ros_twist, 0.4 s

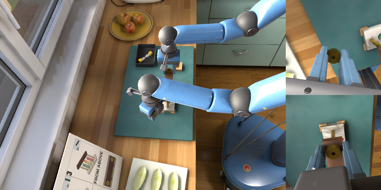R 617 17 142, 0 0 -100, -99 -17 0, 35. L 631 260 150, 0 0 -100, -38 -92 0, 23. Camera 457 695 1066, 23 -48 -85, -96 -26 -11

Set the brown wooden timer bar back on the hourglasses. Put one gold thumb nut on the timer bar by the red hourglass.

right_twist: {linear: {x: -0.002, y: 0.001, z: -0.001}, angular: {x: 0.00, y: 0.00, z: 2.04}}
right_gripper: {position: 0.035}
left_twist: {linear: {x: 0.000, y: 0.000, z: 0.000}, angular: {x: 0.00, y: 0.00, z: 0.00}}
left_gripper: {position: 0.000}
